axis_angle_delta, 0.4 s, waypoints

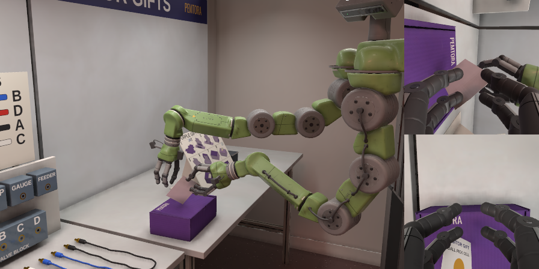R 737 -103 166, 20 -4 -98, -21 -98 0, 23, tips 18 -20 147, 18 20 147, -18 20 146, -18 -20 146. L 611 -39 187, 91 -19 -37, 37 -8 93, 22, tips 18 19 146, 18 -19 146, -18 -19 146, -18 19 146. Base. Camera 304 1286 635, 20 -96 -20, -98 -20 0

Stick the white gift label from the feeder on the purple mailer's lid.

right position: 0.0 0.0 0.0; thumb: 0.0 0.0 0.0; index: 0.0 0.0 0.0; middle: 0.0 0.0 0.0; ring: 0.0 0.0 0.0
left position: -0.1 -0.1 0.0; rotation: -0.67 -0.53 0.51 1.5; gripper: 2.2; thumb: 0.0 -0.1 0.0; index: 0.0 0.0 0.0; middle: 0.0 0.0 0.1; ring: 0.0 0.0 0.0
base: 0.0 0.0 0.0
